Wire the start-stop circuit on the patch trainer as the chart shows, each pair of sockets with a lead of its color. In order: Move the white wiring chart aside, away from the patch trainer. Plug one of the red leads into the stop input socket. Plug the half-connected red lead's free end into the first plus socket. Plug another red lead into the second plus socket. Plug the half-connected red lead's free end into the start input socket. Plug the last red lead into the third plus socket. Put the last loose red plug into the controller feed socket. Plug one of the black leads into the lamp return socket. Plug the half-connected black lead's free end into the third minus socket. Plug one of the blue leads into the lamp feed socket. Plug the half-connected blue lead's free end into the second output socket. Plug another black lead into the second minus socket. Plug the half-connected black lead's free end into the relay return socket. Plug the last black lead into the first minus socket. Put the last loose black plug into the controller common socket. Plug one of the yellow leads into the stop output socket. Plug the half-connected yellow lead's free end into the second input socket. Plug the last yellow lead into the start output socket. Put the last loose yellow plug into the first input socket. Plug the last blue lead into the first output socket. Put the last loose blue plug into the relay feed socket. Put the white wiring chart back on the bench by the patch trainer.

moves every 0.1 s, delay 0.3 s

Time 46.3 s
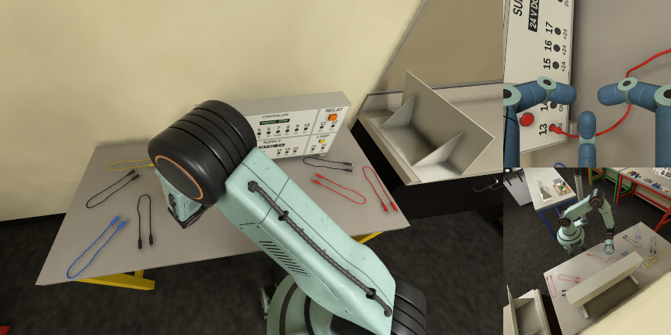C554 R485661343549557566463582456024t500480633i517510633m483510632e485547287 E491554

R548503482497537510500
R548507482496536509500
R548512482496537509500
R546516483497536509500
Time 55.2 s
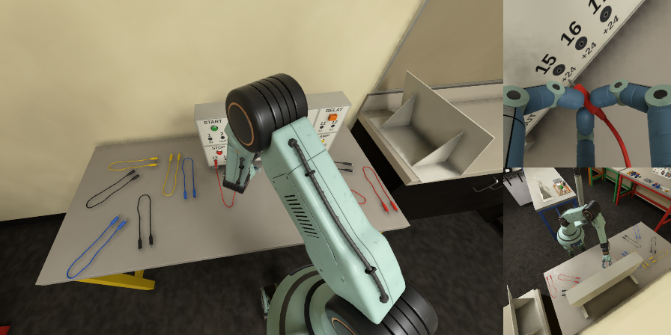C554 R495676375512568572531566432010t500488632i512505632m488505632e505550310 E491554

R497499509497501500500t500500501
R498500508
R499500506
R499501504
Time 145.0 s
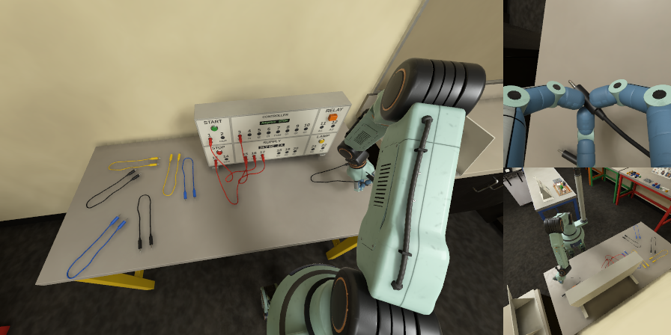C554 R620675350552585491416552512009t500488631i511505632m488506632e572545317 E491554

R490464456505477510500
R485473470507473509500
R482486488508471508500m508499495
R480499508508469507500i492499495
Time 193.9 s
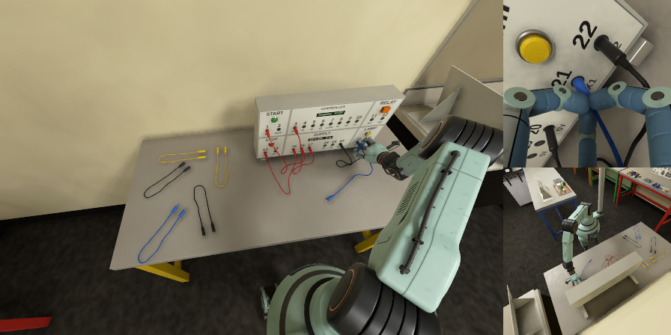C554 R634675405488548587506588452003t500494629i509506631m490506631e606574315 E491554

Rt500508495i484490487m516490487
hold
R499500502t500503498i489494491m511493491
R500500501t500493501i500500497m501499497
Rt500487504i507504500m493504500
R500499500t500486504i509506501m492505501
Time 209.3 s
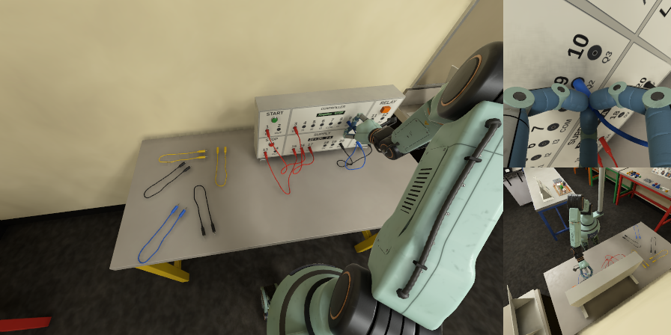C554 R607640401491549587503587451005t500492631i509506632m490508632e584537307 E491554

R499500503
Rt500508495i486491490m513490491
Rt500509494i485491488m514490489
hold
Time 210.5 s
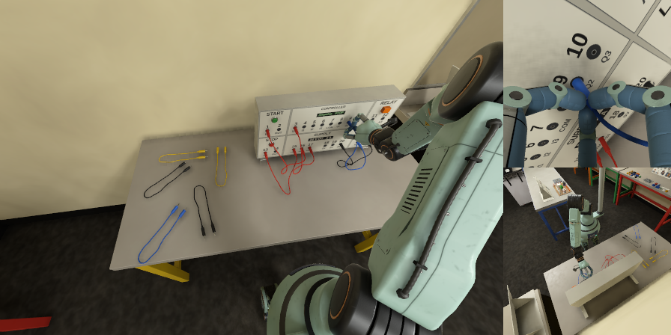C554 R607640400491549587503587451008t500488631i510505631m489506631e584537306 E491554

R501495492
R502492488m501500500
R503489485
R503486481500501500500
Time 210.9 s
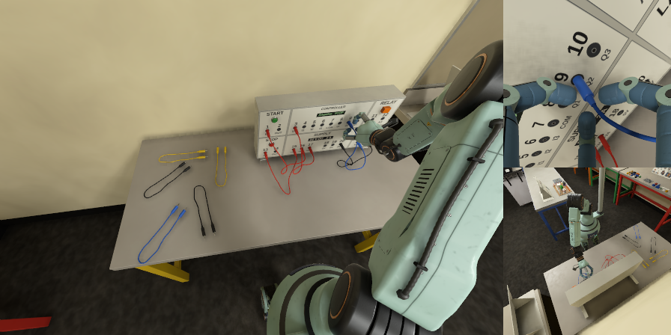C554 R607639398491549587503587452025t500480632i518511632m482510633e584536305 E491554

R503484475499502500500
R503478463499503500500
R500474452499503499500
R487475443497498498500
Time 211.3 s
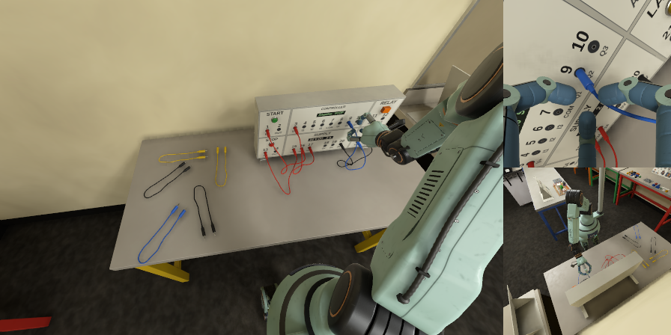C554 R608635392492549587503587452024t500480632i518510632m483510633e583531300 E491554

R472482443496492498500
R455495452495485498500
R442507464494478498500
R436514473494473499500
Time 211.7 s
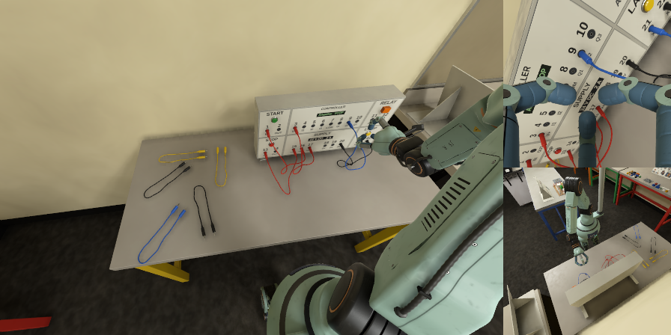C554 R606625372494551586503586450024t500480632i518510632m483510633e578519285 E491554

R434518478494469500500
R434520481495465499500
R433521483496461499500
R436520485497460500500
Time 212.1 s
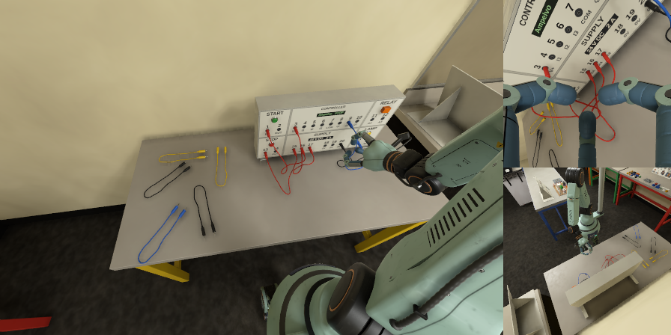C554 R583626355473557577521582447024t500480632i518510632m483510632e571513277 E491554

R439520486498460500500
R441519487499459499500
R445517488500459498500
R447516488501459498500
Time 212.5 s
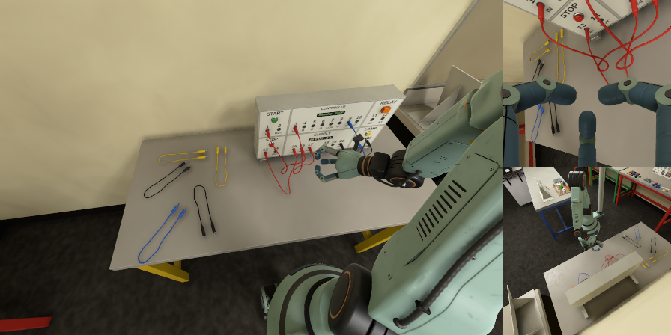C554 R554634347439562550548579461024t500480632i518510632m483510632e570517285 E491554

R448516489502459498500
R449516490503460498500
R450515490504460498500
R451514489504461498500
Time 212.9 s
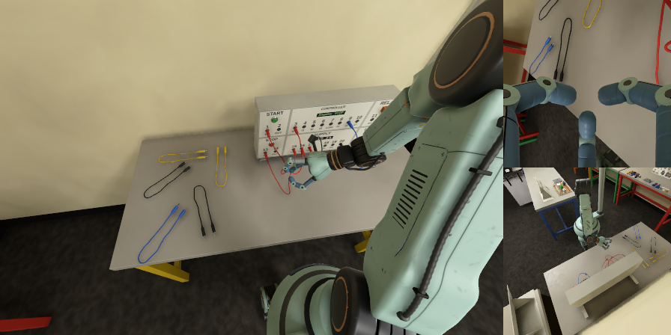C554 R529641340423564507564577496024t500480632i518510632m483510632e564524299 E491554

R451515489505461497500
R450515489506461497500
R448515488507461498500
R446515486507461498500
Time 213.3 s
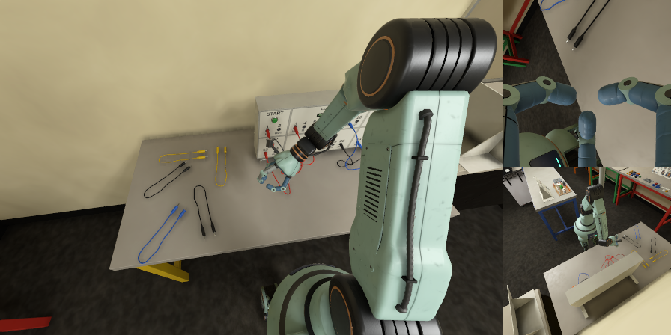C554 R508648334435567466556574537024t500480632i518510632m483510632e548532310 E491554

R445516485507462497500
R442520484508462497500
R442523482509463498500
R448527481507468498500
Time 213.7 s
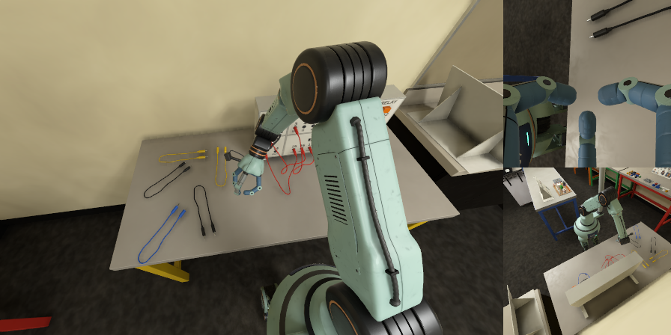C554 R486655329466574442527567570024t500480632i518510632m483510632e526541314 E491554

R459531481505474497500
R477530485503482496500
R493525489501489496500
R500514494
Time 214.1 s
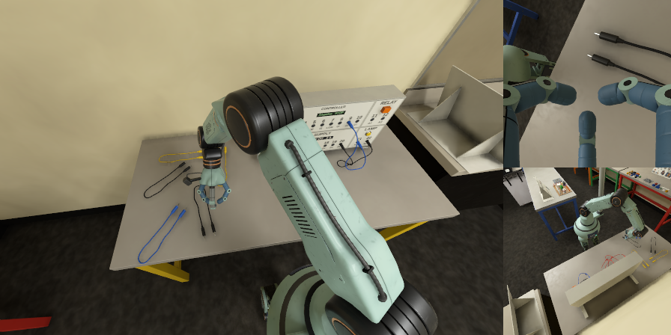C554 R463665321503581442487558580024t500480632i518510632m483510632e501553310 E491554

R501505498500499500500
hold
hold
R504509493500505500500
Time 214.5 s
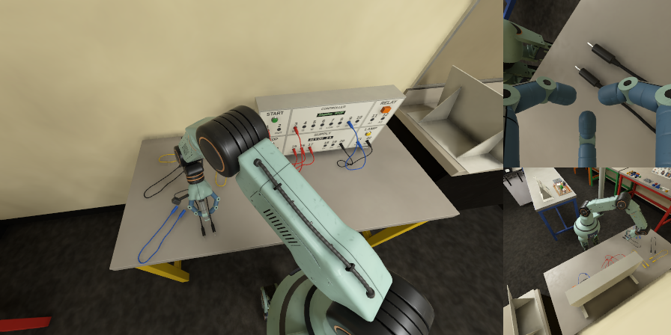C554 R458675316518582445475557578024t500480632i518510632m483510632e491563307 E491554

R507518486500511500500
R507521485500513500500
R505518489500512500500
R504517493500512500500
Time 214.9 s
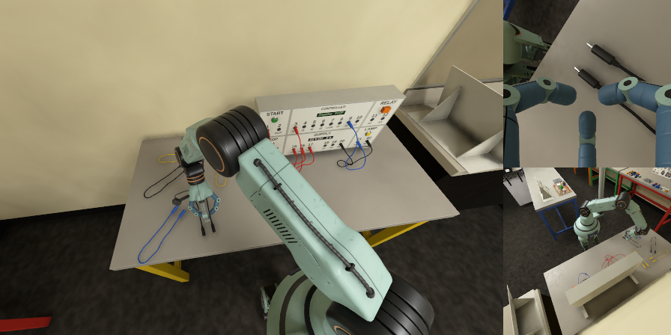C554 R458677315516582445476557578024t500480632i518510632m483510632e491563307 E491554

R502514497500512500500
R501511499
R501509499
R501506500500495500500
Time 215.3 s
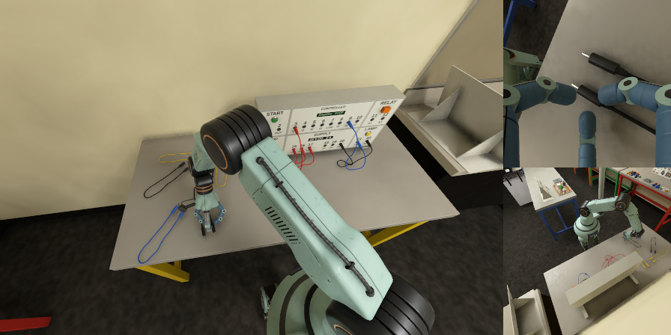C554 R460685310506582443492558581024t500480632i518510632m483510632e493564309 E491554

R500502500500489500500
R500501500500486500500
R500501500500485500500
R500501499500486500500i500500501m499502501
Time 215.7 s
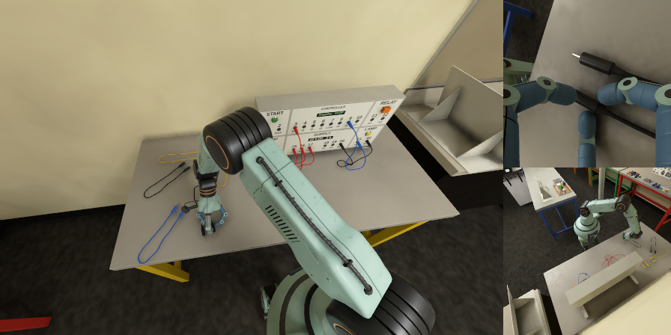C554 R461689310504582443494558582023t500480632i517510632m483509632e492566310 E491554

R501502499500487500500
R500503500500491500500
R500504500i500501501
Rm500503501
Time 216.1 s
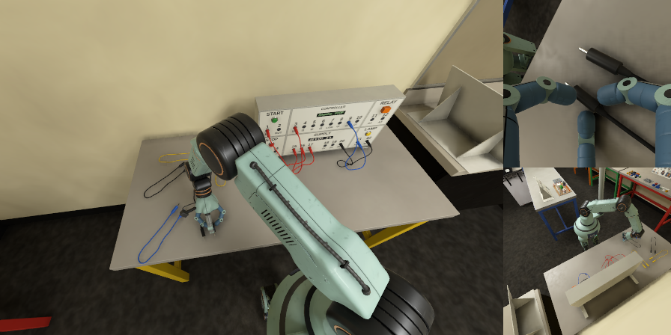C554 R461689310515582445478557579023t500480632i517510632m483509632e489568308 E491554

Rm500504501
Rm500505501
Ri501503501
Rm500506501
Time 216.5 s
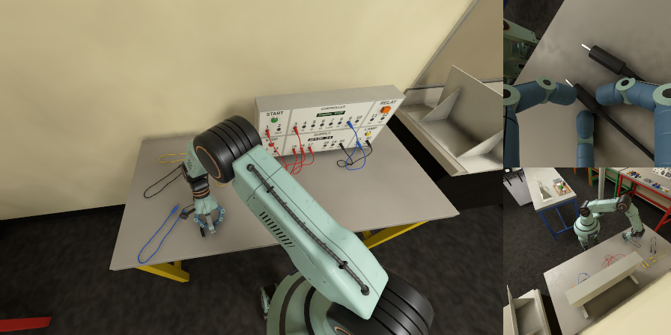C554 R461689310519582447472557577022t500480632i517508632m483507632e488569308 E491554

R500504499499500499500
R500504499499501499500t500505500i496499501m505502501
Rm504500500
Rt500505500i496499500m505499500
R501504498t500504500i495499500m505499500
Rt500504500i495499500m505499500
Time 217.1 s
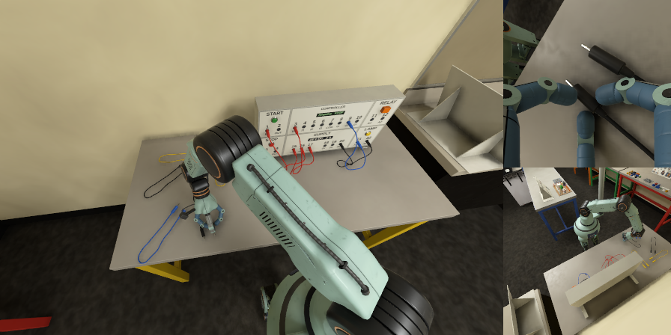C554 R461689310519582446473557578020t500482632i516508633m483508633e488569308 E491554

Rt500499500i495499500
Rt500499500i498501499m501501499
Rt500502499i496499497m504499497
Rt500503498m505500497
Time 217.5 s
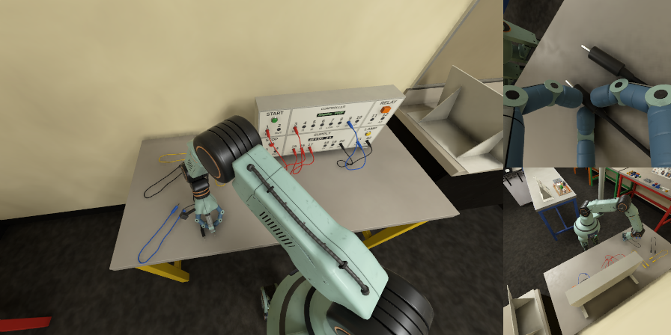C554 R461690310519582446473557578011t500486632i512505633m487506633e488569308 E491554

R501502499
R500500499
R500497499t500501500
R500494499i495499497
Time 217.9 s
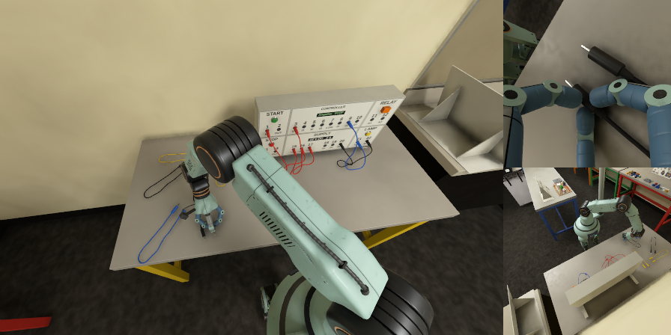C554 R461690310519582446473557578011t500486631i512505632m487505632e488569308 E491554

R501491500m505499497
R501489500
R500487500
R499487500t500500501
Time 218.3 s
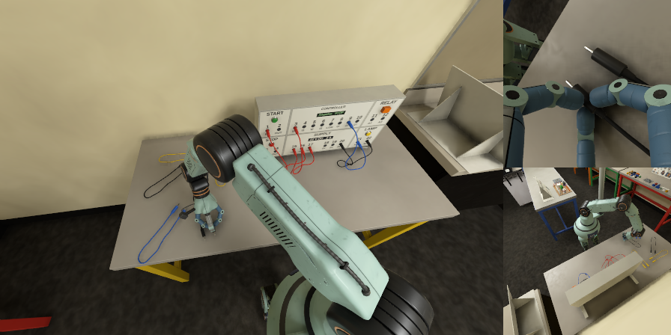C554 R461688310519582446473557577010t500488631i512505632m488505632e488568308 E491554

R500492500
R500497500
hold
Ri495500497
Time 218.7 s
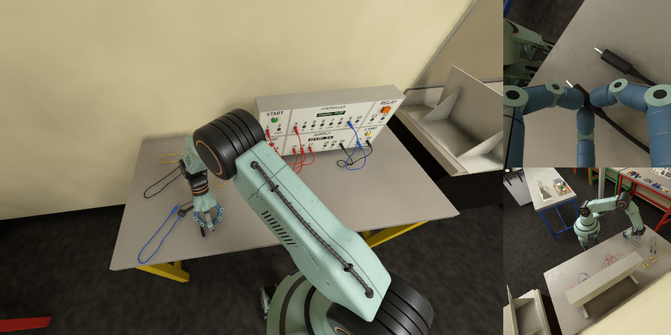C554 R461683310519582446473557577010t500488631i512505632m488505632e489564307 E491554

R500498500i494499496m506498496
R501487500500503501500t500501500i493499496m507498496
R505476501501508501500
R521468505499516500500i493499495
R537466510497524499500
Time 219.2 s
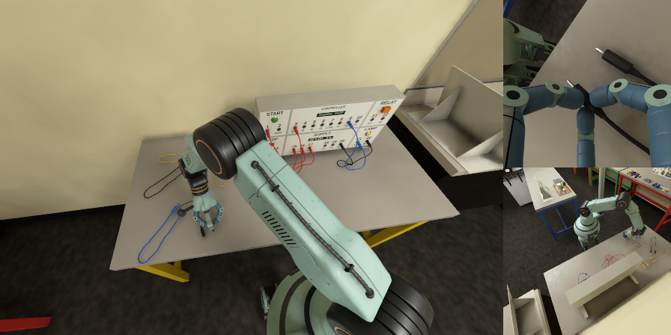C554 R461682310519582446473557577010t500488631i512505632m487505632e490563306 E491554

R548470513496530498500
R553475513495534497500
R552480513494535497500
R549483512494535497500m507498495
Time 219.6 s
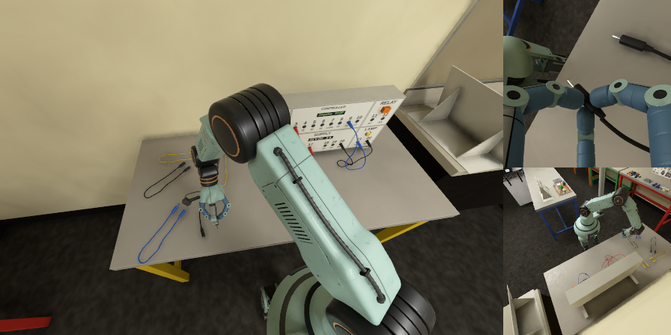C554 R470670312506581442491558581010t500488631i512505632m487505632e501550307 E491554

R548485512495535497500
R547486511495535497500
R544487510495534498500i493499496
R542489509495533498500
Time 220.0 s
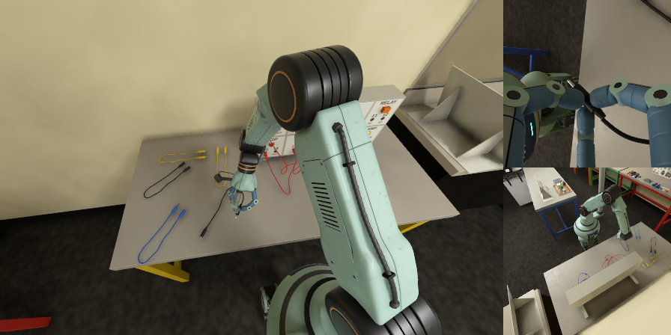C554 R491661317478577440533563570009t500488631i512505632m488505632e523539311 E491554

R542490509495534497500
R543491509495535497500
R542493509495534498500
R542495509495534499500
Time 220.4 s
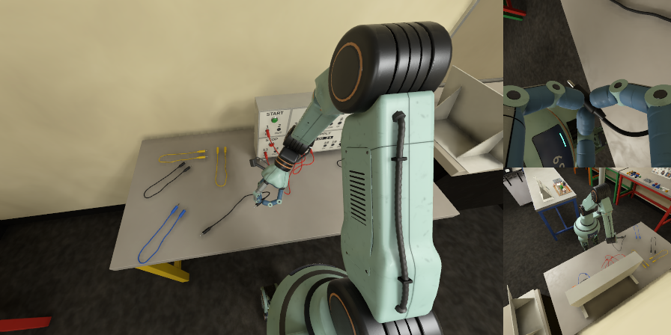C554 R509655321451574454564566539009t500488631i512505632m488505632e543532309 E491554

R543496509495534499500
R544497509495535499500
R545499509494535499500
R546500509494535499500
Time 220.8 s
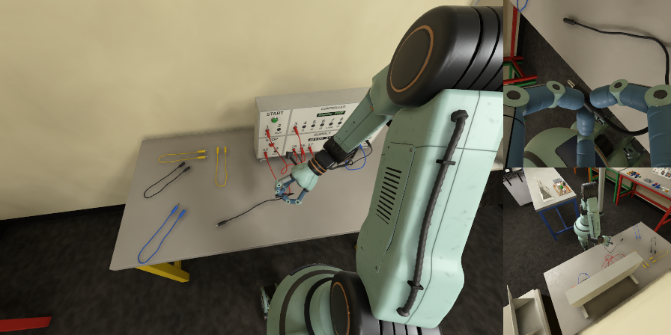C554 R528651326435573479575566495010t500488631i512505632m487506632e560527304 E491554

R547502510495534500500
R549504511495534500500
R551506512495534500500
R554509513495535501500m508498495
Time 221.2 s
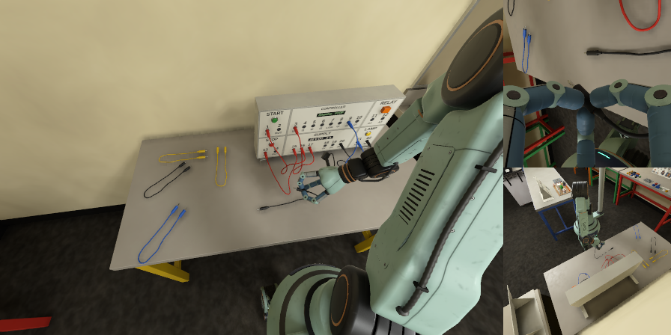C554 R547651331432573509561563452010t500488631i512505632m487506632e572525297 E491554

R558512515495534501500i492499496
R559514519496532501500
R557516524498529501500
R553517530499525500500
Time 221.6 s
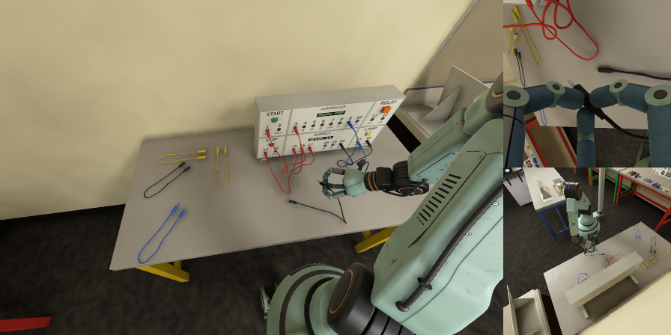C554 R570653336443573536527559424010t500488631i512505632m488506632e584526293 E491554

R544519540500519499500
R535520548502514499500i492499495
R520520554503508499500
R507520557504504498500
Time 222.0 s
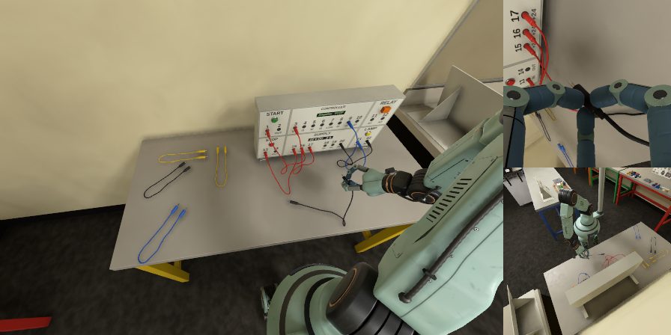C554 R595660346461574554491555417010t500488631i512505632m487506632e594532294 E491554

R498517553505499497500
R494514546505496497500
R493512541505495497500
R492511538505496497500t500503498i493497496m508497496
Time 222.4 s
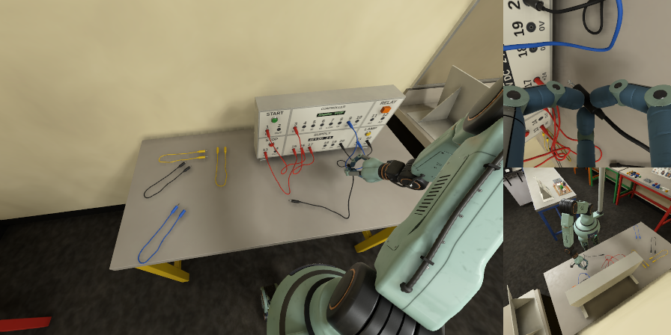C554 R606669368469573561479558421010t500488631i512505632m487506632e597545304 E491554

R492510533504496497500
R494508526504497498500
R496504515
hold
